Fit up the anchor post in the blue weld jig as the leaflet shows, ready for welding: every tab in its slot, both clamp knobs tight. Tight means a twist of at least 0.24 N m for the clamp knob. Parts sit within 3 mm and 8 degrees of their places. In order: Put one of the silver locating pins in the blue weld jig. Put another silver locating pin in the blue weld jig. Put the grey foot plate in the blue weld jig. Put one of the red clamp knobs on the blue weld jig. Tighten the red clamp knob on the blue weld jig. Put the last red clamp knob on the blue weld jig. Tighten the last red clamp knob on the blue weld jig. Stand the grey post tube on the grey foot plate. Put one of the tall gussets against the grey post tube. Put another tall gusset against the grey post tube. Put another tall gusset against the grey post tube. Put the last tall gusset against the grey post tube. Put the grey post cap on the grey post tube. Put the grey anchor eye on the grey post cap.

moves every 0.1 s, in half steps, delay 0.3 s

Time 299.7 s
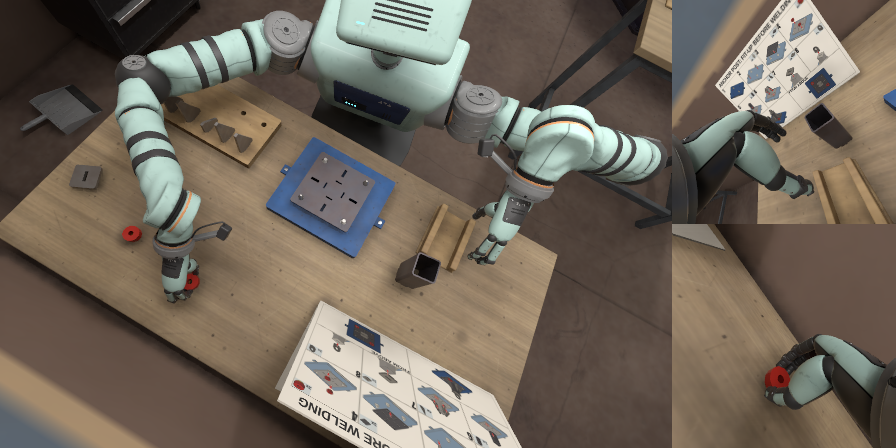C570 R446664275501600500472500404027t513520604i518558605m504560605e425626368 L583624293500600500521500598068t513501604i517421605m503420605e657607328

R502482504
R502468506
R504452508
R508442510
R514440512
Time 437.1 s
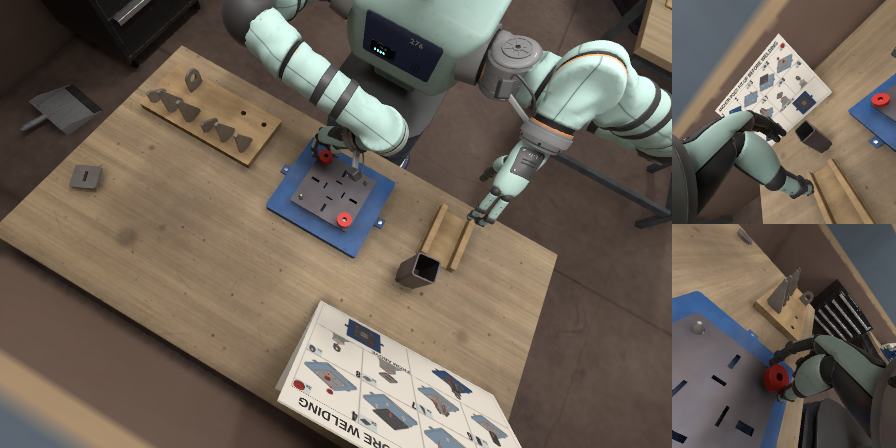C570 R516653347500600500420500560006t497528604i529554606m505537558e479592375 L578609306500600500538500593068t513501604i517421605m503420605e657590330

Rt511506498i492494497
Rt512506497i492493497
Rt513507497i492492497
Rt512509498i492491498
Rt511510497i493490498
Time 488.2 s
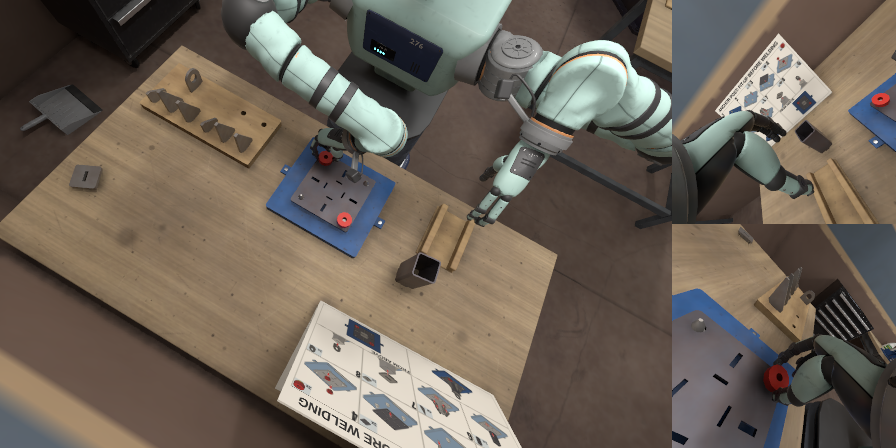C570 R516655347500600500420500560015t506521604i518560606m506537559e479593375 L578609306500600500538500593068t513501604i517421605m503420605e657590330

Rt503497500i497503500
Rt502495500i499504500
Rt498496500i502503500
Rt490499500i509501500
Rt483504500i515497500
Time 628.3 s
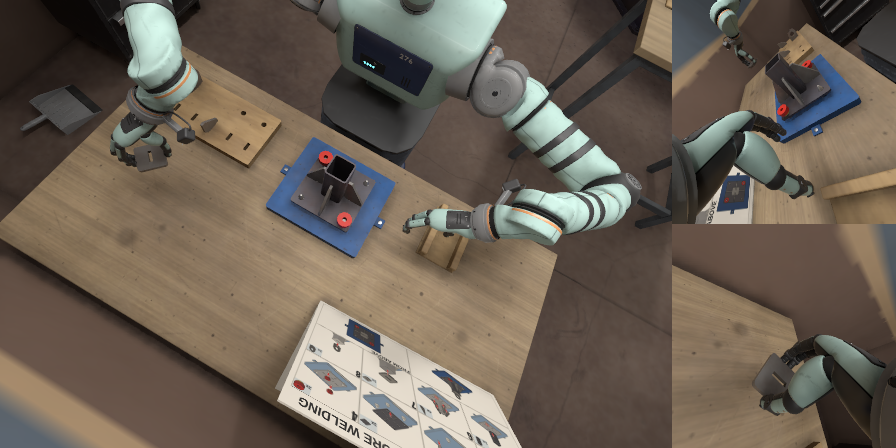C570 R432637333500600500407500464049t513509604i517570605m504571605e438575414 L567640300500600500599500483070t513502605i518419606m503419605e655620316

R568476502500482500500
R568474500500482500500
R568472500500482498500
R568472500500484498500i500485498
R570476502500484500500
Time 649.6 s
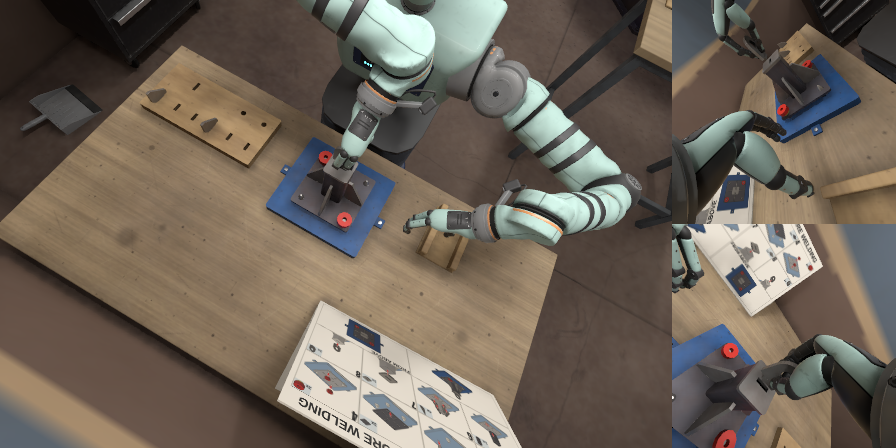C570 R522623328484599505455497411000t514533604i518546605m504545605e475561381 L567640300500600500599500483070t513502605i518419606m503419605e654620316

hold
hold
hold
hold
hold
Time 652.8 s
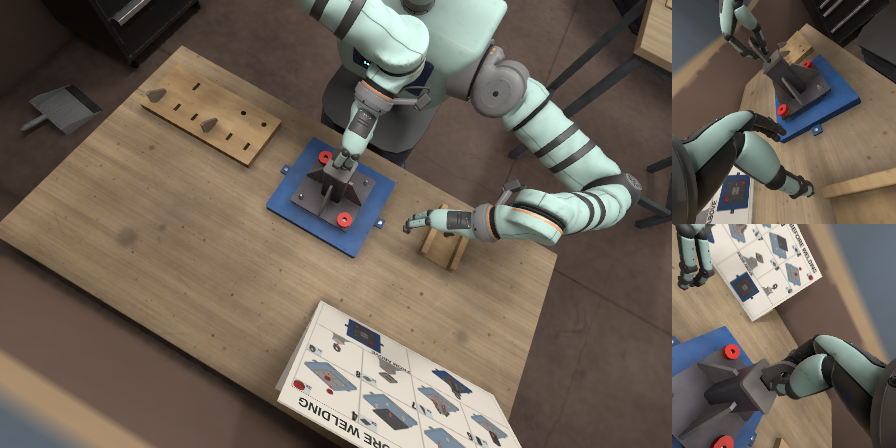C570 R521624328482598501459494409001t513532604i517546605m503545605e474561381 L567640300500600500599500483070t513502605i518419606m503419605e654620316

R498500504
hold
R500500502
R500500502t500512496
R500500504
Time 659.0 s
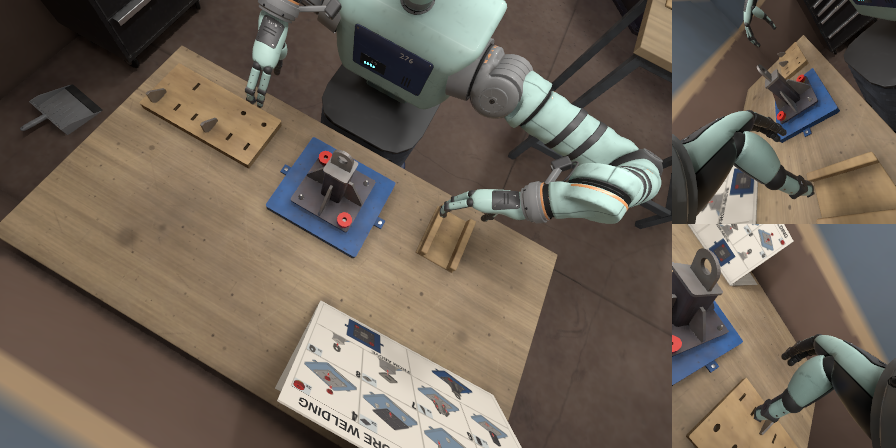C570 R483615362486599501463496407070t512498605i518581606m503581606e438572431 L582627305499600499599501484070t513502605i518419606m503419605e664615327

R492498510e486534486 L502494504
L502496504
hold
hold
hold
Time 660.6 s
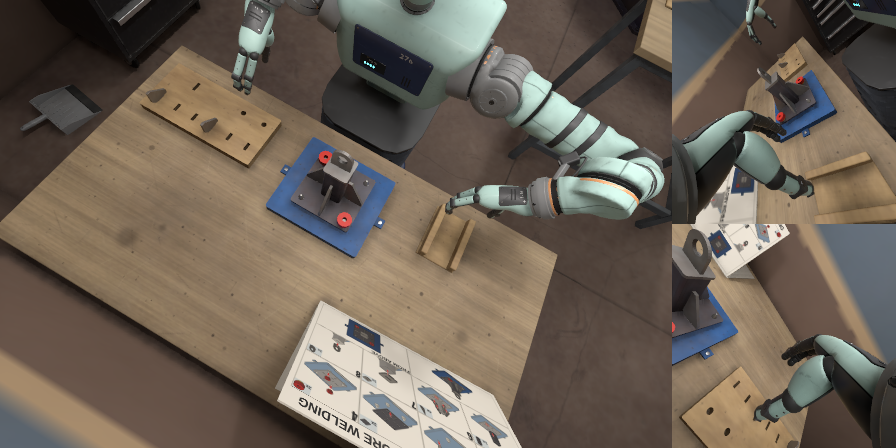C570 R479614366486599502462496408070t512498605i518581606m503581606e432585427 L583626306500600500599500483070t513502605i518419606m503419605e665615327

hold
hold
hold
hold
hold
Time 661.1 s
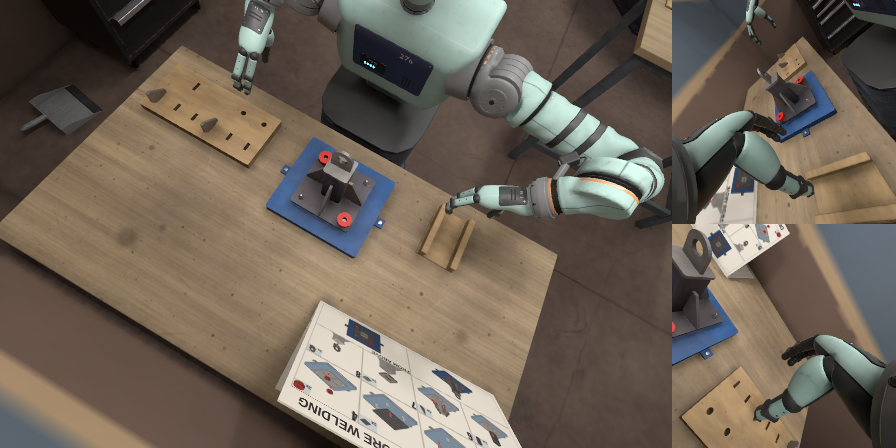C570 R479614366486599502462496408070t512498605i518581606m503581606e432585427 L584626306500600500599500483070t513502605i518419606m503419605e665615327

done
